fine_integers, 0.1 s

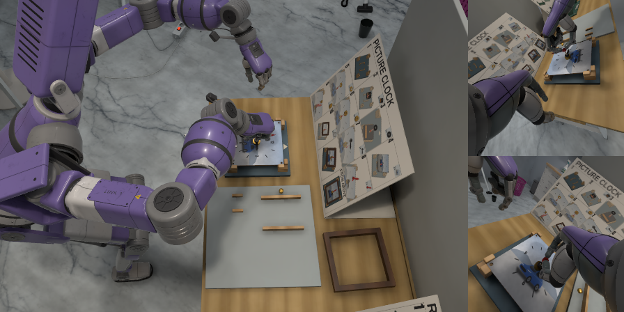R 584 -40 70, 2 5 -100, 99 17 3, 2, tips 17 34 106, 18 58 108, 6 44 63, -10 42 56. L 616 151 77, 0 -1 -100, -49 87 -1, 16, tips 15 -25 125, 15 -68 125, 6 -43 74, -10 -41 66. Base. Camera 441 -651 1043, 6 50 -86, 98 -18 -4
58364,-3965,6957,-20158,-23866,-777,175,1727,3421,10621,1837,5756,10787,626,4437,6293,-1024,4246,5582,61604,15097,7711,8004,-30376,87,1571,1496,-2515,12453,1474,-6830,12538,592,-4342,7436,-969,-4069,6596,0,0,0

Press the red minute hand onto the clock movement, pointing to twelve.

58366,-3956,6658,-20132,-23851,-854,22,1781,3998,10393,1972,5110,10428,627,4439,6284,-1021,4209,5619,61633,15090,7702,8003,-30375,84,1543,1527,-2586,12456,1439,-6805,12532,576,-4361,7467,-968,-4069,6605,-2,-2,0
